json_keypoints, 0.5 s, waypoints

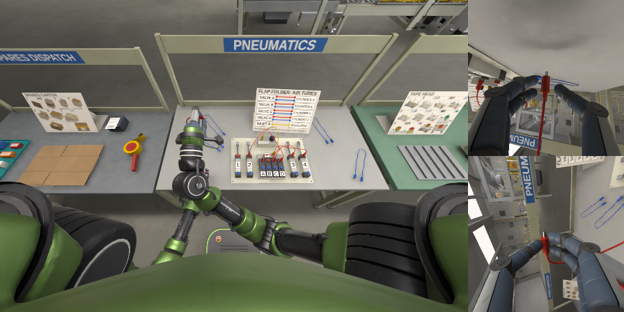R 471 117 543, 95 1 -31, -31 0 -95, 8, tips 0 -13 145, 12 12 146, -12 12 146. L 486 192 82, 76 -22 -61, 25 97 -3, 25, tips 0 22 145, 12 -21 146, -12 -21 147. Base. Head 0 60. Camera 99 2 937, 50 0 -87, 0 -100 0
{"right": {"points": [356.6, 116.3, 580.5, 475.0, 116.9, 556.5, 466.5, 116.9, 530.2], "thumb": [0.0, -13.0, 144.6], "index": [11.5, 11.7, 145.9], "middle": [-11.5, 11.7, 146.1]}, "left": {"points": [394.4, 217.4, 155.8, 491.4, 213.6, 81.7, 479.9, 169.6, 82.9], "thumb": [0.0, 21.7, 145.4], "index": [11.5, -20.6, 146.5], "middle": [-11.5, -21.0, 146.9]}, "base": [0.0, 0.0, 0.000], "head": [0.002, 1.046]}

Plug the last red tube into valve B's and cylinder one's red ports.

{"right": {"points": [356.7, 117.4, 580.3, 473.7, 117.3, 552.1, 467.5, 117.3, 533.1], "thumb": [0.0, 0.4, 139.3], "index": [11.5, -0.8, 140.3], "middle": [-11.5, -0.9, 140.3]}, "left": {"points": [395.0, 215.4, 157.1, 489.1, 203.5, 82.5, 482.3, 177.7, 82.8], "thumb": [0.0, 12.2, 145.4], "index": [11.5, -11.3, 146.5], "middle": [-11.5, -9.8, 146.9]}, "base": [0.4, 0.0, 0.000]}
